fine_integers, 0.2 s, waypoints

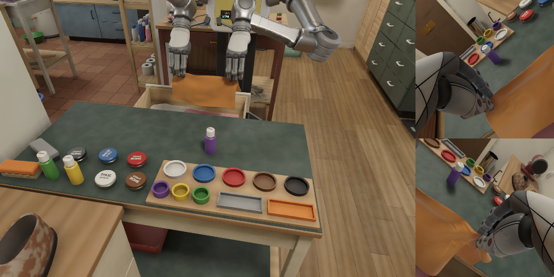R 620 -163 953, 5 -5 -100, 100 1 5, 0, tips 19 52 133, 24 67 134, 7 64 135, -11 62 131. L 626 24 953, 6 5 -100, -100 7 -5, 0, tips 19 -51 134, 25 -66 134, 6 -60 136, -11 -58 131. Base. Camera 1506 62 1376, -77 -11 -63, -15 99 0
61966,-16317,95275,21571,21825,7,0,1888,5209,13299,2376,6736,13439,652,6351,13476,-1100,6213,13130,62586,2377,95268,-20928,22427,-22,0,1862,-5092,13377,2459,-6567,13411,626,-6008,13587,-1133,-5809,13131,0,0,0

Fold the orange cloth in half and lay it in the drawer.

61979,-16310,95285,21567,21826,7,0,2176,7737,11953,2256,5460,13010,651,5506,13103,-1102,6208,13132,62578,2381,95264,-20926,22432,-20,0,2160,-7880,11979,2264,-5285,12917,567,-4820,13041,-1135,-5804,13132,5,10,1
